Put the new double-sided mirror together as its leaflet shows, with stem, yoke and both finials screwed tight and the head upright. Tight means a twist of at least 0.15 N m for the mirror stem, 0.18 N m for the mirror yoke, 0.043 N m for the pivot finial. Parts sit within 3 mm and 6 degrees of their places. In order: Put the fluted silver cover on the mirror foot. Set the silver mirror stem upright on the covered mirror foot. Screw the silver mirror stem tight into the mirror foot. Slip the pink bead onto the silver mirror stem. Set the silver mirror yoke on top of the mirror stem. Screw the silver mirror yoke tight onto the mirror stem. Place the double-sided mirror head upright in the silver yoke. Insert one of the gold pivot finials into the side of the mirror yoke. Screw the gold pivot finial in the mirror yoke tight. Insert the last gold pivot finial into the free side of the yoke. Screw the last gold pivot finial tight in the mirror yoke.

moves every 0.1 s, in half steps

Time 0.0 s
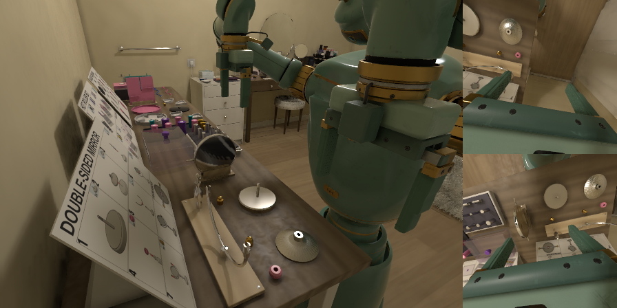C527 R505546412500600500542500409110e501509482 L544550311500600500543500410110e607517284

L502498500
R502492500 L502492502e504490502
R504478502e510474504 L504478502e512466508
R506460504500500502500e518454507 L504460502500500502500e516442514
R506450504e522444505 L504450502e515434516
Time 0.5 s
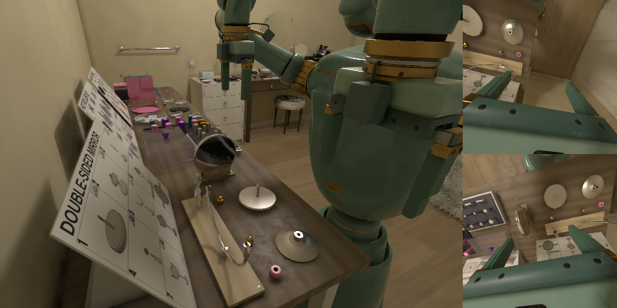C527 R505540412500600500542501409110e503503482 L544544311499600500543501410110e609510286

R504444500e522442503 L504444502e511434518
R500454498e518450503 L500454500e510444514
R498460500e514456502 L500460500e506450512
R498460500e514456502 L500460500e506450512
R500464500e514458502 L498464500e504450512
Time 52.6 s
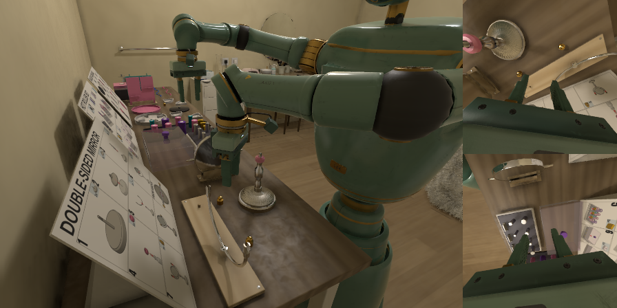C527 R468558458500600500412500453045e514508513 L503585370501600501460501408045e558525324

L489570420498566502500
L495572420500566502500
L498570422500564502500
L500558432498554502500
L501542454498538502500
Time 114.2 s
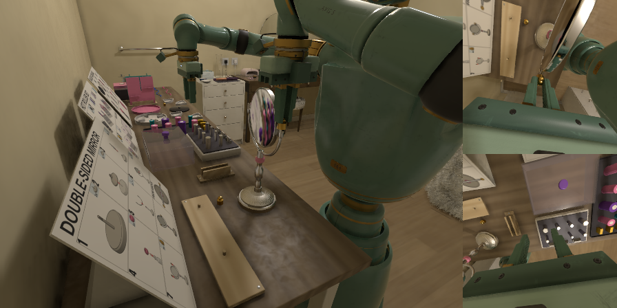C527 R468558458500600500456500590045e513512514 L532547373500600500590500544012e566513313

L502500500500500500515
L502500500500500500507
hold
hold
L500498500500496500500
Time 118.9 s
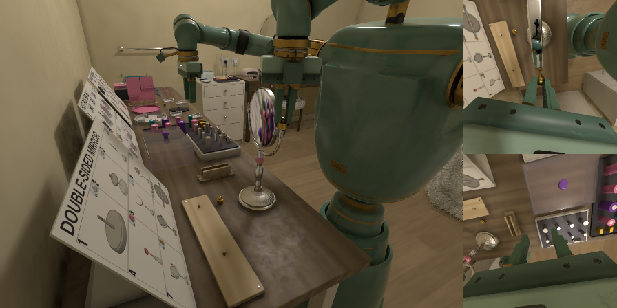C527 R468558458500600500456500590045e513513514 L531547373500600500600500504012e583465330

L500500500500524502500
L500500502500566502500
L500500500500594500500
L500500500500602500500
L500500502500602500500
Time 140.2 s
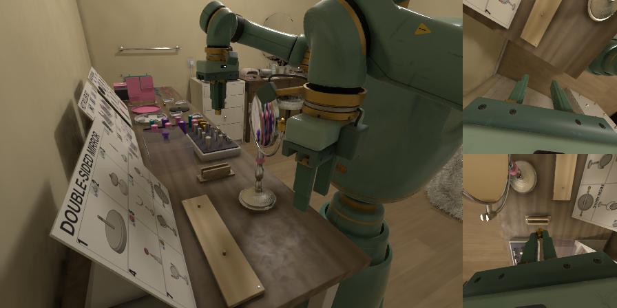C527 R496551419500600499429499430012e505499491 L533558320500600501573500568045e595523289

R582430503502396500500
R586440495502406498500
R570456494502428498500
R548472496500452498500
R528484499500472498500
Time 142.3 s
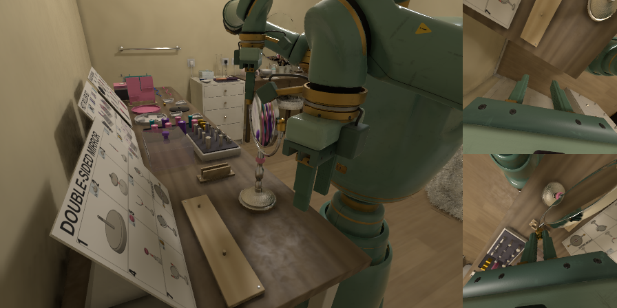C527 R516545419500600500470500405012e507494490 L533558320500600501573500568045e595523289

R502512500500606498500
R502514498500606500500
R502514498500608500500
R500514498500608500500
R500514498500608500500
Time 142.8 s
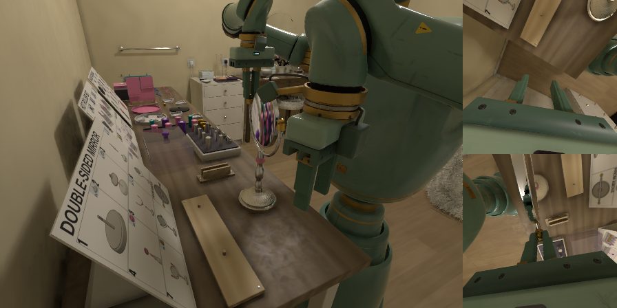C527 R517545419501600500403501475012e505497490 L533558320500600501573500568045e595523289

R500514496500608502500
R498514496500608502500
R498514496498608502500
R498512496498608502500
R498502500500608500500e498506500
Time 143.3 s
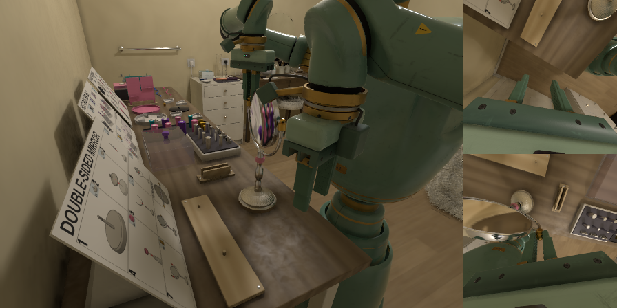C527 R517547418500600500428500569012e504501489 L533558320500600501573500568045e595523289

R500502498500606500500
R500502498500606500500
R500502498498608500500
R500502498498606500500
R500502498500606500500
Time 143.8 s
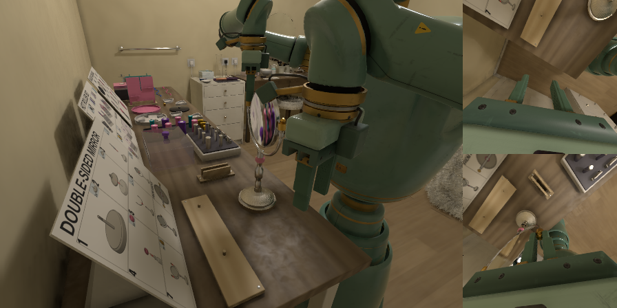C527 R517547418500600500521500598012e503504488 L533558320500600501573500568045e595523289

R500500498500608500500
R500500498500606500500
R500500500500606500500
R500500500498606500500
R500500500500606500500
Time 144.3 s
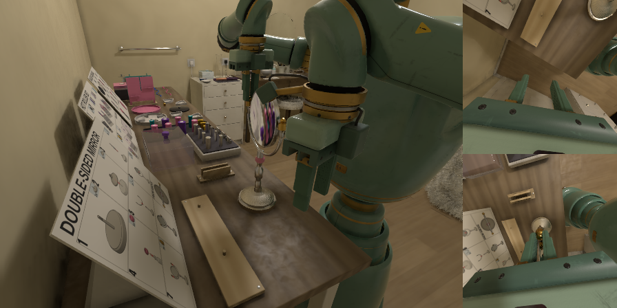C527 R516547418500600500594500533012e502509487 L533558320500600501573500568045e595523289

R500500500500598500500
R500500500500562500500
R500500500500522500500
hold
hold
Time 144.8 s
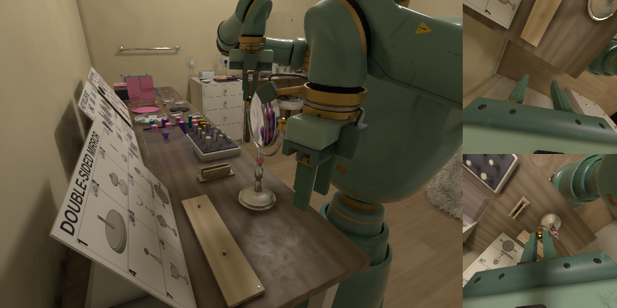C527 R516547418500600501599500486012e501512486 L533558320500600501573500568045e595523289

hold
hold
R502500500500500500514
R502500500500500500507
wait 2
R500494500500490500500
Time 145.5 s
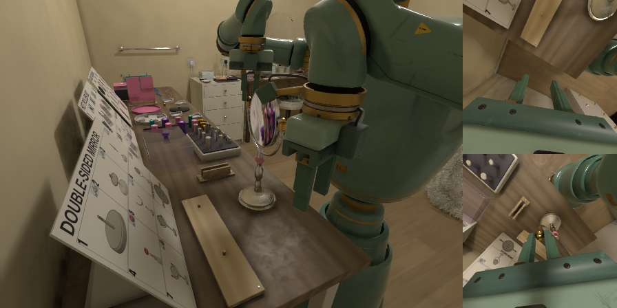C527 R516547418500600501599500486019e501512486 L533558320500600501573500568045e595523289

R500484500500476500500
R502482502500452500500
R502488502500424500500
R502494500498408500500
R502496500500404500500
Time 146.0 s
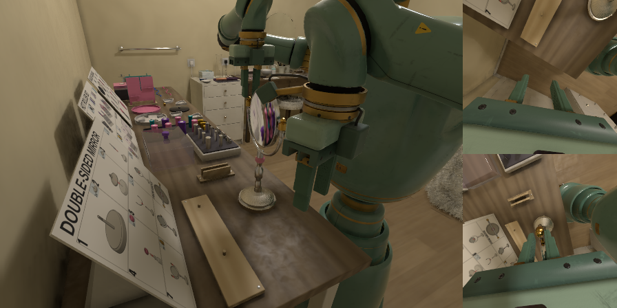C527 R516544418500600500592500539019e502507487 L533558320500600501573500568045e595523289

R500496502500402500500
R500498500500402500500
R502500500500402500500
R502498500500402500500
R500498500498404500500
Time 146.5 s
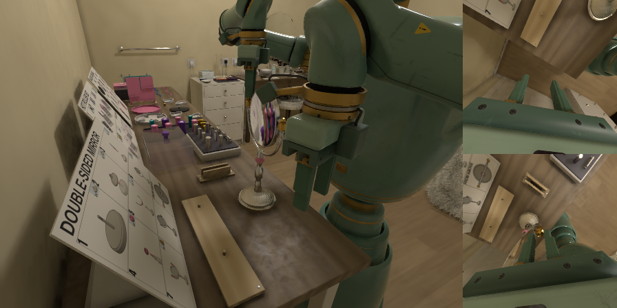C527 R516544418500600500522500597019e503503488 L533558320500600501573500568045e595523289

R500498500498402500500
R502500502500404500500
R502500500500404500500
R500500500500402500500
R500498500500400500500
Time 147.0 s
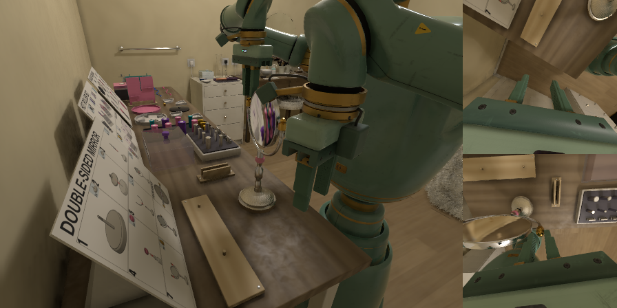C527 R516544418500600500435500576019e504499489 L533558320500600501573500568045e595523289

R502498500500402500500
R502498500498402500500
R500498500498402500500
R500500502500402500500
R500500502500402500500
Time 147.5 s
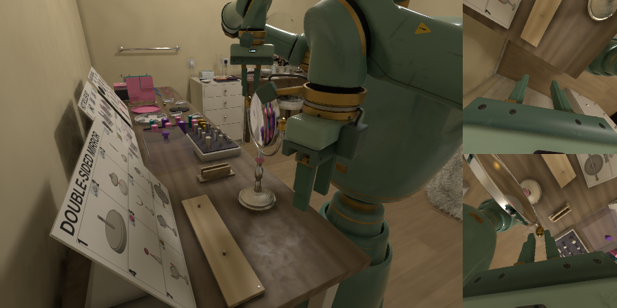C527 R516544419500600500400500492019e506497489 L533558320500600501573500568045e595523289

R502498500500402500500
R502504500500416500500
R502514500500442500500
R502516502500466500500
R500512502500486500500
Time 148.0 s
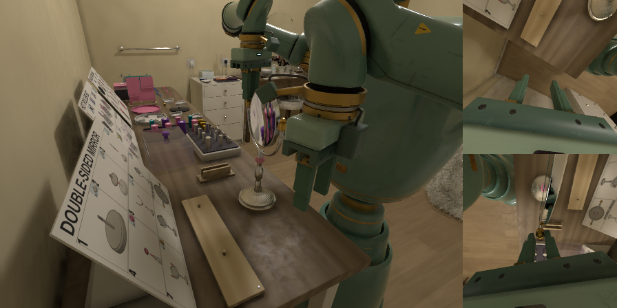C527 R517546419500600500426500432019e506496490 L533558320500600501573500568045e595523289

R500506500500496500500
hold
hold
hold
R502500502500500500481
hold
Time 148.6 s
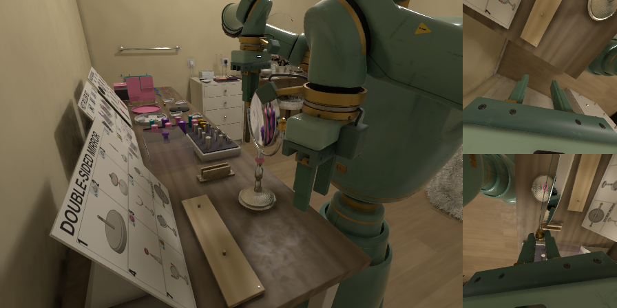C527 R516547419500600500428500431018e506496490 L533558320500600501573500568045e595523289

hold
R502500500
R500500500500524500500
R500500500500568500500
R500500500500596500500
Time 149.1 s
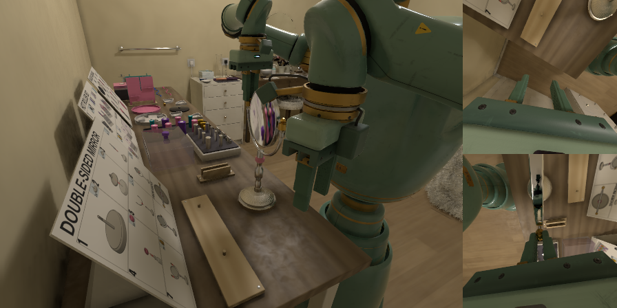C527 R516547419500600500414501450012e505497490 L533558320500600501573500568045e595523289

R500500500500606500500
R502500500500604500500
R502500500500604502500
R500500500500604502500
R500500500500606500500
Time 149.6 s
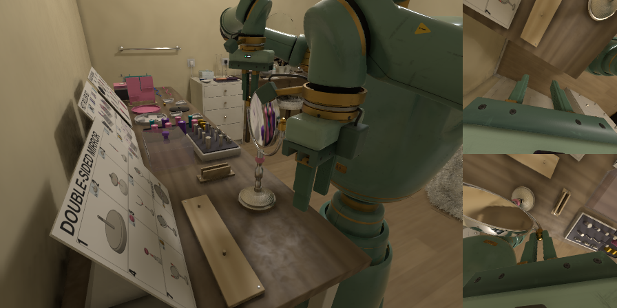C527 R516547418500600500416500555012e504500489 L533558320500600501573500568045e595523289

R502500500500606500500
R502500500500606500500
R502500500500604500500e496508500
R502500500500606500500
R502500500500606500500
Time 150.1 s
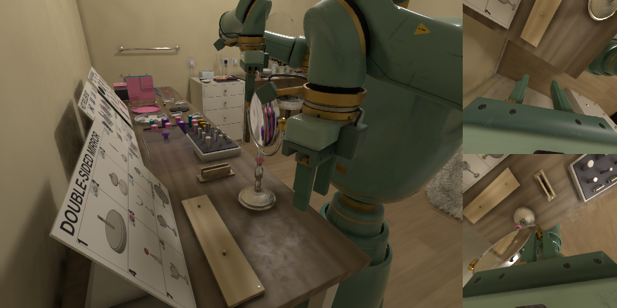C527 R516547418500600500503500600012e503504489 L533558320500600501573500568045e595523289

R502500500500604500500
R502500500500604500500
R502500500500604500500
R502500500500606500500
R502500500500606500500
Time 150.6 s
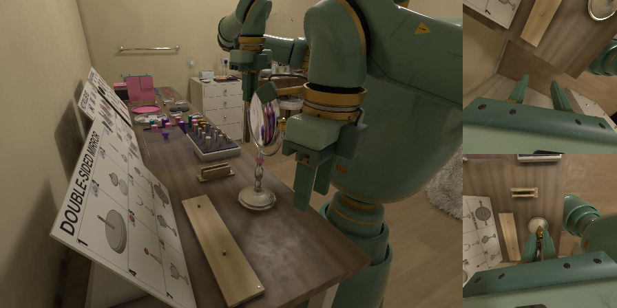C527 R516547419500600500580500560012e502508488 L533558320500600501573500568045e595523289

R502500500500606500500
R502500500500604500500
R502500498500582500515
R502500498500538500507
hold
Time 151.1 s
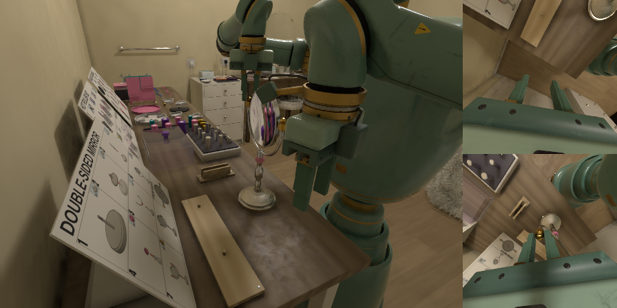C527 R516547418500600501599500486019e501512486 L533558320500600501573500568045e595523289

hold
R500494502498492500500
R500484502500478500500
R500482500500452500500
R502488498500424500500
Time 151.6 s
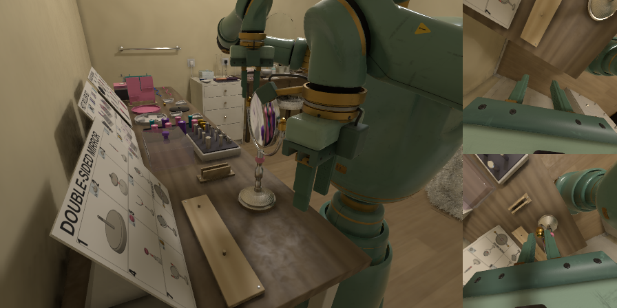C527 R516544418500600500599500513019e501510486 L533558320500600501573500568045e595523289

R500494500500406500500
R502496502500402500500
R502496500500402500500
R502498500500402500500
R502500500500402500500
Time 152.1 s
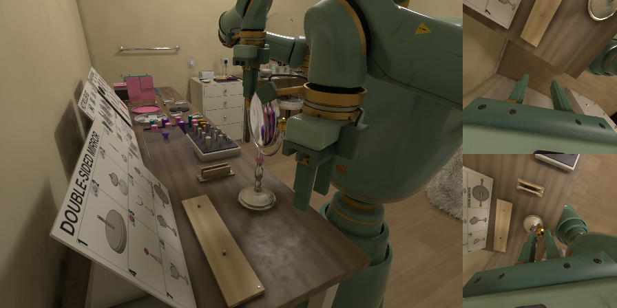C527 R516544418500600500549500587019e503505488 L533558320500600501573500568045e595523289

R500498500500402500500
R500498500500402500500
R502498502500402500500
R502500502498402500500
R500500500498402500500
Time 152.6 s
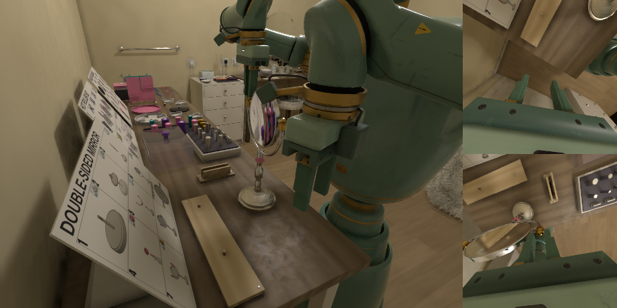C527 R517544418500600500458500591019e504501489 L533558320500600501573500568045e595523289

R500500500500402500500
R500498500500402500500
R502498500500404500500
R502498502500404500500
R502500500500402500500
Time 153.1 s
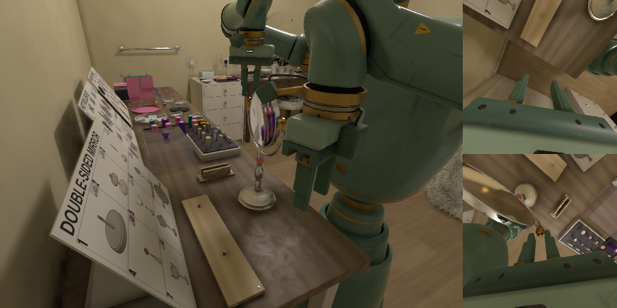C527 R517544419500600500402500520019e505498489 L533558320500600501573500568045e595523289

R500500500500402500500
R500498500500402500500
R500498500500402500500
R502504502500418500500
R502514500500442500500
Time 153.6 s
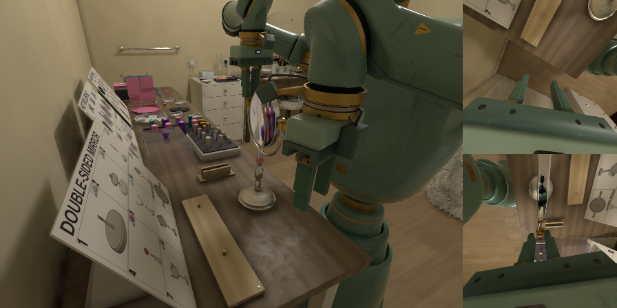C527 R516545419500600500420500440019e506496490 L533558320500600501573500568045e595523289

R500516500500464500500
R500512500500484500500
hold
hold
R502500502
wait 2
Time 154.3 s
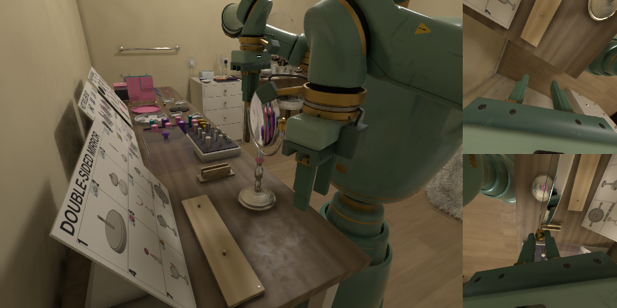C527 R516547419500600500428500431019e506497490 L533558320500600501573500568045e595523289

R502500500500500500481
hold
hold
hold
R500500500500524500500
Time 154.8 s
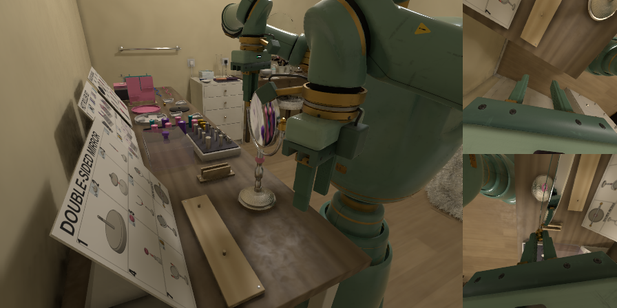C527 R516547419500600500426500433012e506497490 L533558320500600501573500568045e595523289

R500500500500566500500
R500500500500596500500
R500500500500604500500
R500500500500606500500
R500500502500604500500
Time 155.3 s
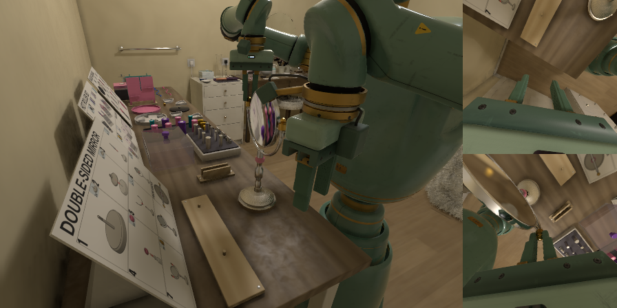C527 R516547418500600500401500517012e505499489 L533558320500600501573500568045e595523289

R500500502500606500500
R500500500500606500500
R502500500500606500500
R502500500500606502500
R502500502500608500500e498506500
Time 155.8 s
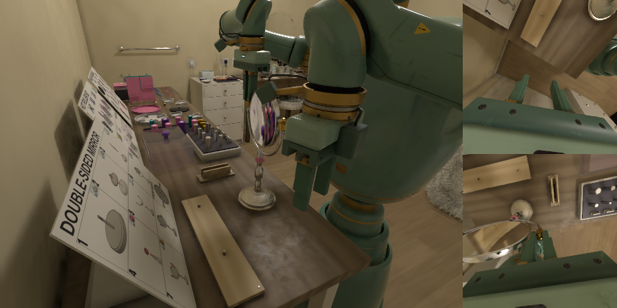C527 R516547418500600500454500589012e503503489 L533558320500600501573500568045e595523289

R502500502500604500500
R502500502500604500500
R502500502500606500500
R502500500500606500500
R502500500500606500500
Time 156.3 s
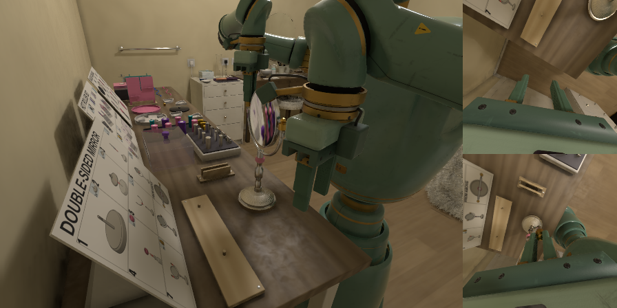C527 R516547418499600500559500581012e502506488 L533558320500600501573500568045e595523289

R502500500500606500500
R502498500500606500500
R502498500500604500500
R502500500500606500500
R502498500500582500515
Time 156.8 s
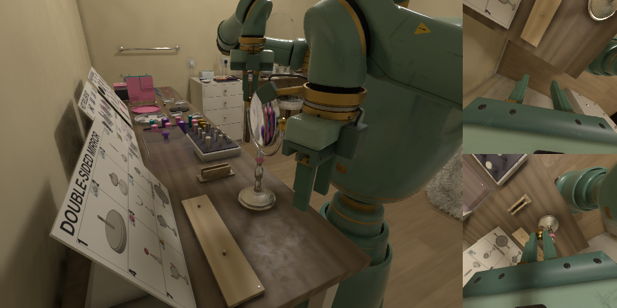C527 R516547419500600501600500496012e501511487 L533558320500600501573500568045e595523289

R500498500498538500507
hold
R502500502500500500500
R502494500500490500500
R500484498500476500500
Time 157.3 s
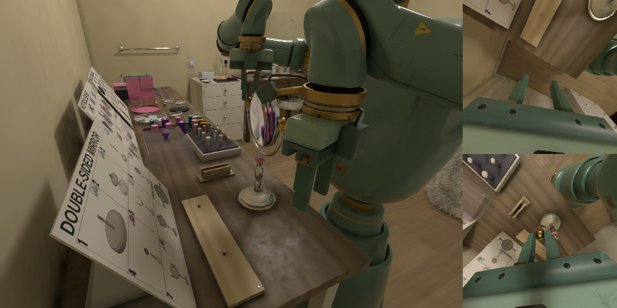C527 R516546419500600500600500491019e501512487 L533558320500600501573500568045e595523289

R500482500500452500500
R502490500500424500500
R502496500500408500500
R502496500500404500500
R500496502500402500500
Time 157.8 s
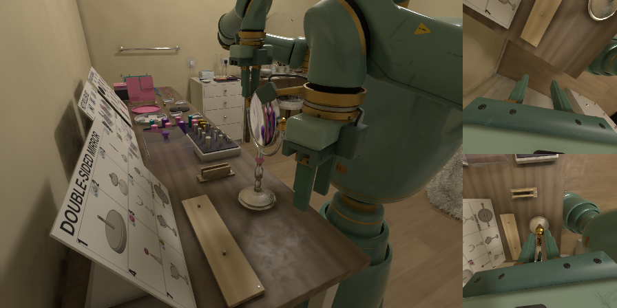C527 R516544418500600500583500556019e502507487 L533558320500600501573500568045e595523289

R500498502500402500500
R502500500500402500500
R502498500500404500500
R500498500500402500500
R500498500500402500500
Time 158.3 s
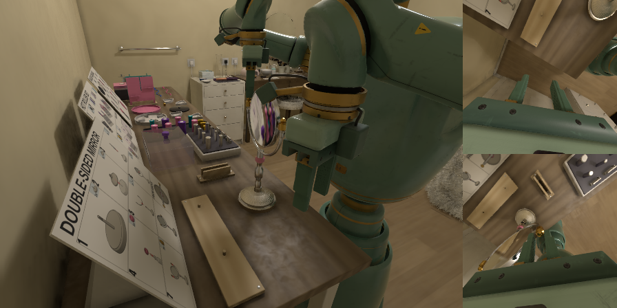C527 R516544418500600500494500600019e503502488 L533558320500600501573500568045e595523289

R500500500498404500500
R502500500498404500500
R502500502500402500500
R500498502500402500500
R500498500500402500500
